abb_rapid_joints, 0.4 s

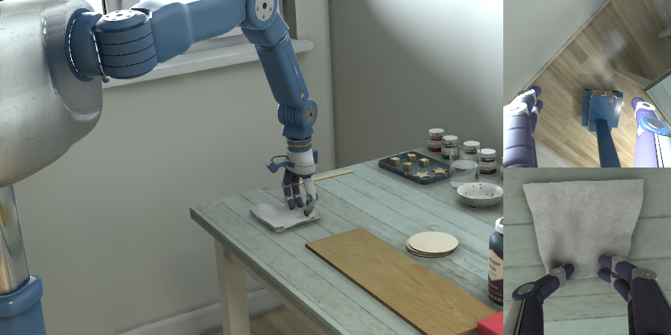R joints 100 22 73 -3 -25 -64, 560 -383 20, 2 3 -100, 70 71 4, 34, tips 0 -28 145, 12 24 146, -12 23 147. L joints 128 0 67 0 -60 90, 658 226 307, 0 0 -100, 0 -100 0, 126, tips 0 75 145, 12 -74 147, -12 -74 147. Torso joints 808. Camera -1117 -874 759, 88 32 -34, 31 -95 -8
T_ROB_R: MoveAbsJ [100.1,21.6,72.6,-3.4,-25.1,-63.5], vmax, fine, tool0;
T_ROB_R: g_MoveTo 34.2;
T_ROB_R: Set_thumb [0.0,-27.8,145.0];
T_ROB_R: Set_index [11.5,23.8,146.3];
T_ROB_R: Set_middle [-11.5,23.3,146.5];
T_ROB_L: MoveAbsJ [127.8,0.0,67.3,-0.1,-59.6,90.1], vmax, fine, tool0;
T_ROB_L: g_MoveTo 126.1;
T_ROB_L: Set_thumb [0.0,75.2,145.4];
T_ROB_L: Set_index [11.5,-74.1,146.5];
T_ROB_L: Set_middle [-11.5,-74.1,146.5];
Set_torso [807.6];

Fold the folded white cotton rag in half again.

T_ROB_R: MoveAbsJ [99.3,20.9,71.4,-2.9,-26.0,-63.4], vmax, fine, tool0;
T_ROB_R: g_MoveTo 47.8;
T_ROB_R: Set_thumb [0.0,-33.1,145.2];
T_ROB_R: Set_index [11.5,30.5,146.3];
T_ROB_R: Set_middle [-11.5,32.8,146.2];
T_ROB_L: MoveAbsJ [127.7,-0.1,67.0,-0.1,-59.8,90.2], vmax, fine, tool0;
